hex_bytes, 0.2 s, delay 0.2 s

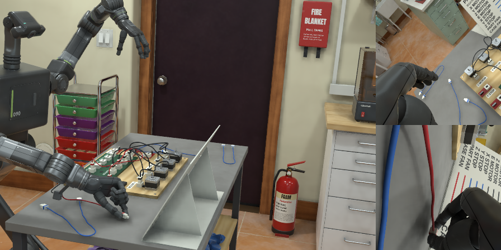R -158 619 1343, 65 56 -52, 63 0 78, 0, tips 15 36 124, 16 57 126, 7 44 69, -10 41 61, -21 41 55. L -217 237 2013, 0 100 0, -88 0 47, 96, tips 15 12 123, 21 -106 124, 4 -106 125, -13 -107 122, -28 -104 102. Base. Camera 1498, 1 25 97, 100 -5 0

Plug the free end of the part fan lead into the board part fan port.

7797E0795800800800FFF800800800800800800800800800800800800800800800800800800800800800000800800800800800800800800800800800800800800800800800800
